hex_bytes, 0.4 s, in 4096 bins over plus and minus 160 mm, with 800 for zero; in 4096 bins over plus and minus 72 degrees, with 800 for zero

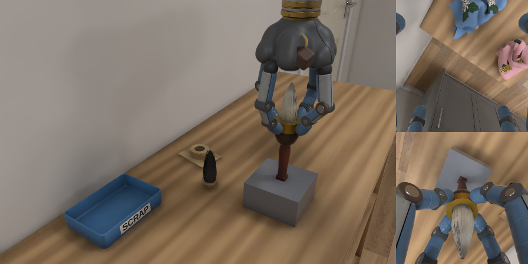R 159 274 567, 0 100 0, -59 0 81, 40, tips 0 -30 178, 30 -1 178, 2 30 179, -30 2 178. L -400 164 126, 0 100 0, 68 0 73, 195, tips 0 110 179, 110 0 179, 0 -110 179, -110 0 179. Camera 461, -1 46 89, 100 2 0

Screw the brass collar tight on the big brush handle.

8007F87DD7FF8007BEC4980079A81988E7EA82981589482A76F81F829800801800800800800000800800800800800800800800800800800800
